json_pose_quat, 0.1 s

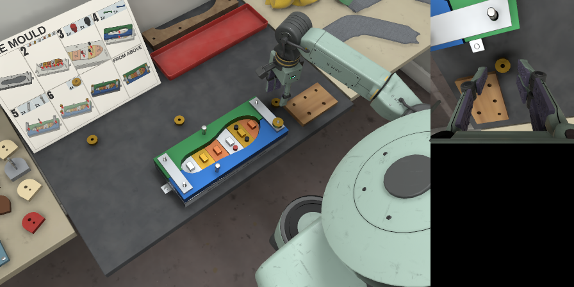R 610 -288 60, -1 0 -100, 97 -23 -1, 48. Base. Camera 143 312 1038, 39 -31 -87, -60 -80 2
{"arm": {"position": [0.610, -0.288, 0.060], "rotation": [0.003, -0.785, -0.620, 0.001], "gripper": 0.048}, "base": [0.000, 0.000, 0.000]}

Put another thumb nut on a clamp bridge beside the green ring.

{"arm": {"position": [0.611, -0.288, 0.053], "rotation": [-0.002, -0.776, -0.630, 0.000]}}
